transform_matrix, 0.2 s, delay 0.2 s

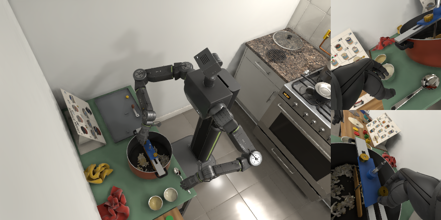R 492 15 178, 0 0 -100, 78 63 0, 14, tips 12 21 105, 13 58 106, 5 38 59, -9 35 52, -18 34 47. L 371 357 123, 0 -24 -97, -100 0 0, 35, tips 13 -15 105, 18 -63 105, 3 -63 105, -10 -64 102, -24 -66 92. Base. Camera 820 721 1620, -33 -49 -81, -88 48 6
right matrix: -0.626 0.780 0.002 0.492 0.780 0.626 -0.002 0.015 -0.003 0.000 -1.000 0.178; gripper: 0.014; thumb: 0.012 0.021 0.105; index: 0.013 0.058 0.106; middle: 0.005 0.038 0.059; ring: -0.009 0.035 0.052; little: -0.018 0.034 0.047
left matrix: -0.003 -1.000 -0.004 0.371 -0.971 0.004 -0.240 0.357 0.240 0.003 -0.971 0.123; gripper: 0.035; thumb: 0.013 -0.015 0.105; index: 0.018 -0.063 0.105; middle: 0.003 -0.063 0.105; ring: -0.010 -0.064 0.102; little: -0.024 -0.066 0.092
base: 0.000 0.000 0.000

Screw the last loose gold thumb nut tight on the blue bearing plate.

right matrix: -0.625 0.781 0.002 0.491 0.781 0.625 -0.002 0.015 -0.003 0.000 -1.000 0.178; thumb: -0.001 0.023 0.105; index: 0.026 0.056 0.105; middle: 0.005 0.038 0.058; little: -0.018 0.034 0.046
left matrix: -0.003 -1.000 -0.004 0.371 -0.971 0.004 -0.240 0.357 0.240 0.004 -0.971 0.123; gripper: 0.036; thumb: 0.013 -0.015 0.104; index: 0.018 -0.062 0.105; ring: -0.010 -0.063 0.102
